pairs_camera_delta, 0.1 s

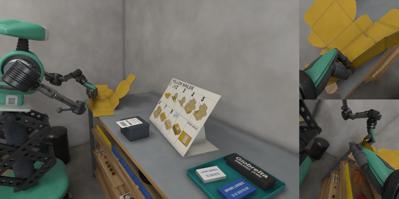R -464 122 1121, -18 75 64, -29 -66 69, 30, tips 55 104 74, 27 144 97, 4 154 102, -18 143 100, -40 123 85. L -452 -8 1356, -4 95 29, -97 4 -25, 0, tips 20 -34 124, 21 -45 124, 5 -45 122, -12 -44 120, -27 -49 109. Base. Camera 1224, 4 -96 -29

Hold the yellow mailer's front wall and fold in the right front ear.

R: position x=+6 y=-1 z=+3 rotation rx=-0.3 ry=+0.6 rz=+0.3 grip=-1 thumb thumb_x=+1 thumb_y=+0 thumb_z=+0 index index_x=+0 index_y=+0 index_z=+0 middle middle_x=+0 middle_y=+0 middle_z=+0 ring ring_x=+0 ring_y=+2 ring_z=-4 little little_x=+0 little_y=+0 little_z=+0 | L: position x=+1 y=+8 z=+4 rotation rx=+0.1 ry=-0.5 rz=+0.1 thumb thumb_x=+1 thumb_y=-36 thumb_z=-18 index index_x=-2 index_y=+16 index_z=-9 middle middle_x=+0 middle_y=+3 middle_z=-1 ring ring_x=+0 ring_y=+3 ring_z=-1 little little_x=+0 little_y=+0 little_z=+0 | base forward=+0 left=+0 turn_left=+0.0
